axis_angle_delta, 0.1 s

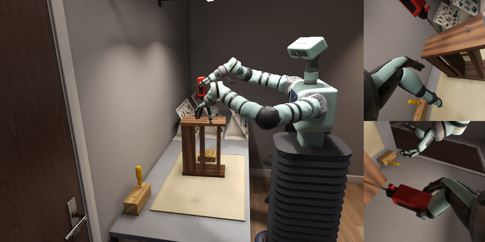R 571 2 558, 81 -21 -54, 30 95 7, 36, tips 3 14 104, 18 62 105, 5 65 106. L 539 194 411, 4 -4 -100, -77 64 -5, 81, tips 12 11 103, 18 -87 105, 4 -90 106. Base. Camera 358 1479 821, 22 -93 -31, -98 -22 -4

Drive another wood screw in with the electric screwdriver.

right position: 0.0 0.1 0.0; gripper: 2.1; thumb: 0.3 2.1 -0.4; index: -0.1 -1.3 -0.3; middle: 0.0 -0.9 -0.2
left position: 0.0 0.0 0.0; thumb: 0.0 0.0 0.0; index: 0.0 -0.2 0.0; middle: 0.0 0.0 0.0
base: 0.0 0.0 0.0
